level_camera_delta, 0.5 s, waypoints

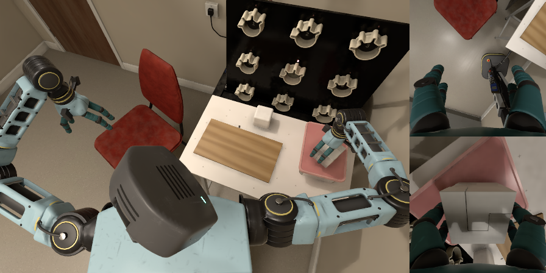R 419 901 430, 0 100 0, -77 0 -63, 101, tips 19 -59 131, 19 58 131, -19 58 131, -19 -59 131. L -419 609 409, 0 100 0, 100 0 4, 112, tips 19 66 131, 19 -66 131, -19 -66 131, -19 66 131. Base. Camera 1020, -7 87 49, 100 8 0

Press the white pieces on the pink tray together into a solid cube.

R500443500501499499499t500500500i500500500m500500500r500500500 L500500500500500500500 B500500500
